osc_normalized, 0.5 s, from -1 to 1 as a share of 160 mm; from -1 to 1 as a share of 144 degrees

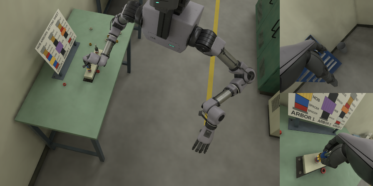R 175 -550 124, 0 0 -100, -43 -90 0, 19, tips 15 29 124, 22 64 126, 5 62 125, -12 43 56, -28 40 51. L 408 432 305, 0 0 -100, -100 0 0, 96, tips 15 12 123, 26 -105 124, 5 -106 125, -16 -106 122, -40 -102 103. Base. Camera 1000 301 1677, -45 -21 -87, -47 88 3

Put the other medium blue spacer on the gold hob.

[0.000, 0.000, 0.020, 0.000, 0.000, 0.000, 0.55, -0.011, -0.092, 0.019, 0.006, 0.051, 0.012, 0.000, 0.036, 0.010, 0.000, 0.000, 0.000, 0.000, 0.000, 0.000, 0.000, 0.000, 0.000, 0.000, 0.000, 0.000, -1.00, 0.000, 0.000, 0.000, 0.000, 0.000, 0.000, 0.000, 0.000, 0.000, 0.000, 0.000, 0.000, 0.000, 0.000, 0.000, 0.000, 0.000, 0.000]
